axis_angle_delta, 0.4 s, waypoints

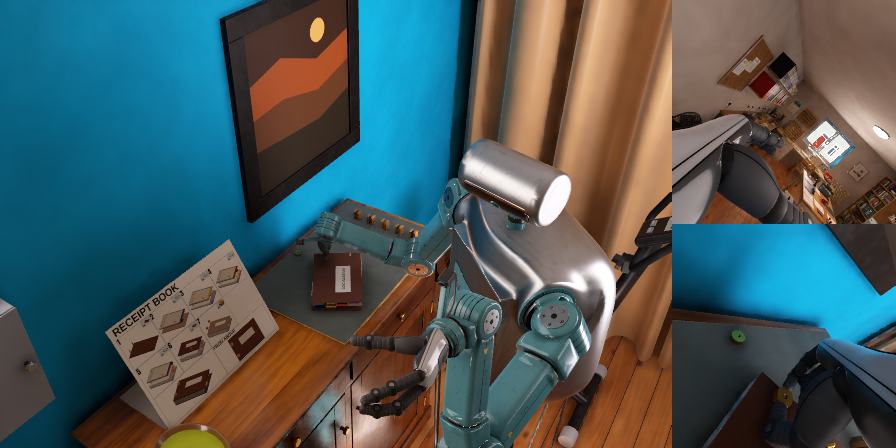R 340 -555 42, 0 0 -100, -21 -98 0, 9, tips 18 31 106, 18 64 107, 6 45 63. L 465 408 611, 99 -11 0, -11 -99 0, 96, tips 15 12 123, 21 -106 124, 4 -106 125. Base. Camera 621 1024 1339, -16 -79 -59, -97 22 -3

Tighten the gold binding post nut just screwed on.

right position: 0.1 -0.2 0.0; rotation: 0.00 0.00 1.00 42.5; gripper: 1.4; thumb: 0.0 -0.4 0.0; index: 0.0 0.3 0.0; middle: 0.0 0.0 0.1
left position: 0.0 0.0 0.0
base: 0.0 0.0 0.0
